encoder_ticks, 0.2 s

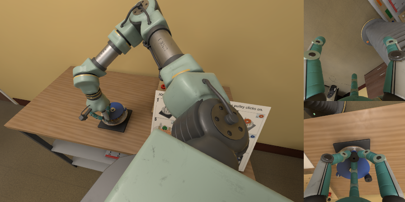R joints 110 43 -134 112 -105 67 -118, 451 -254 103, 0 0 -100, 95 -30 0, 20, tips 0 -18 146, 15 8 146, -17 9 146. L joints 112 60 -74 122 -120 148 -80, 346 293 383, 0 0 -100, 0 -100 0, 142, tips 0 82 147, 71 -41 147, -71 -41 147. Torso joints 439. Base. Head -58 48. Camera 67 -66 623, 35 -57 -74, -85 -53 0
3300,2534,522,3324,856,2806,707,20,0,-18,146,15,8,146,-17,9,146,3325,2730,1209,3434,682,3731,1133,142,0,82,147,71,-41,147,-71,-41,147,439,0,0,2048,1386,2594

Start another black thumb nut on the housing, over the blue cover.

3221,2579,645,3324,776,2915,1031,5,0,-10,143,5,1,141,-8,2,142,3325,2730,1208,3434,682,3732,1132,142,0,82,147,71,-41,147,-71,-41,147,439,0,0,2048,1387,2594
